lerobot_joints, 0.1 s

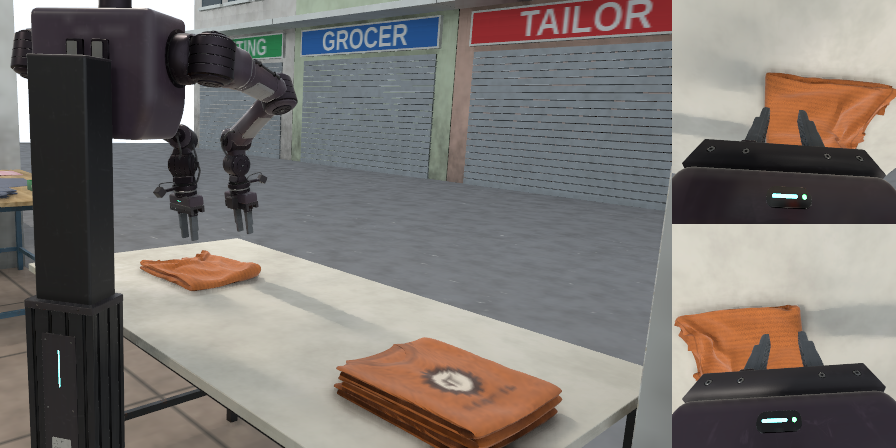R joints 80 14 -114 64 -61 -8 -6, 572 -113 161, 15 -9 -98, -51 -86 0, 40. L joints 77 12 -112 93 -61 -19 139, 401 -10 162, 10 -6 -99, 51 86 0, 40. Torso joints 935. Base. Camera -1197 -812 524, 96 22 -18, 23 -97 5
{"right_j1.pos": 80.3, "right_j2.pos": 13.8, "right_j3.pos": -114.3, "right_j4.pos": 64.2, "right_j5.pos": -60.7, "right_j6.pos": -7.7, "right_j7.pos": -6.0, "right_grip.pos": 36, "left_j1.pos": 77.5, "left_j2.pos": 12.0, "left_j3.pos": -112.4, "left_j4.pos": 93.2, "left_j5.pos": -61.1, "left_j6.pos": -18.7, "left_j7.pos": 138.7, "left_grip.pos": 36, "t1.pos": 934.5, "forward.pos": 0.0, "left.pos": 0.0, "turn_left.pos": 0.0}

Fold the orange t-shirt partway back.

{"right_j1.pos": 78.2, "right_j2.pos": 14.6, "right_j3.pos": -114.9, "right_j4.pos": 61.5, "right_j5.pos": -58.6, "right_j6.pos": -5.1, "right_j7.pos": -8.9, "right_grip.pos": 40, "left_j1.pos": 75.9, "left_j2.pos": 8.2, "left_j3.pos": -114.0, "left_j4.pos": 88.6, "left_j5.pos": -60.2, "left_j6.pos": -17.4, "left_j7.pos": 138.7, "left_grip.pos": 40, "t1.pos": 933.3, "forward.pos": 0.0, "left.pos": 0.0, "turn_left.pos": 0.0}
